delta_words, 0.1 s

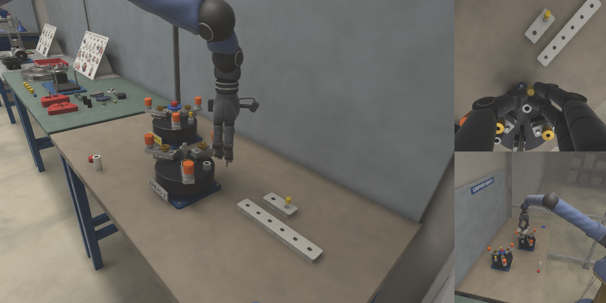R 15 391 705, 3 100 -4, -17 -4 -98, 3, tips 0 -15 176, 15 15 178, -15 6 177. Base. Camera 540, 2 48 88, 100 -5 0

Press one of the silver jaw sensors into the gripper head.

R left 46 up 8 away 11 tipnear 1 ccw 8 close 3t500504499i500494498m500500500 B500500500
